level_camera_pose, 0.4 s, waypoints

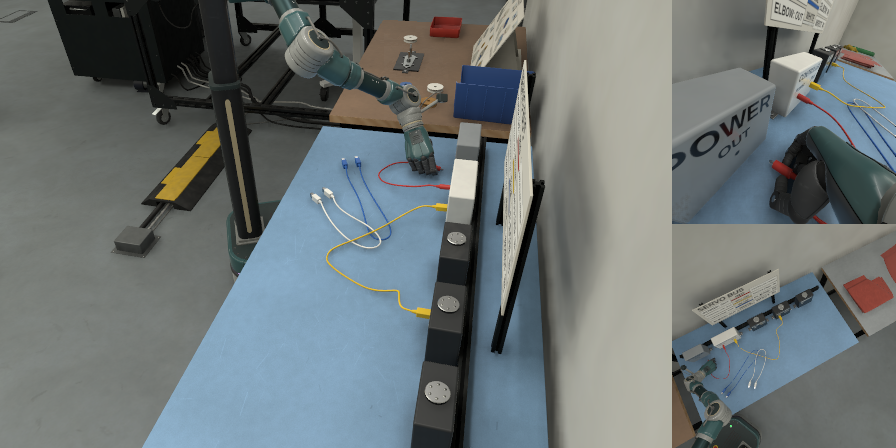R 257 849 1283, 38 92 -2, -4 0 -100, 6, tips 18 30 106, 19 58 108, 6 44 74, -10 40 66, -21 39 60. Base. Camera 845, -2 63 78, 100 3 0
R564712571538592498496500400006t500500500i500500500m500500500r500500500l500500500 B500500500

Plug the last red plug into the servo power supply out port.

R564713571538592498496500400003t500502499i501495498r500500499
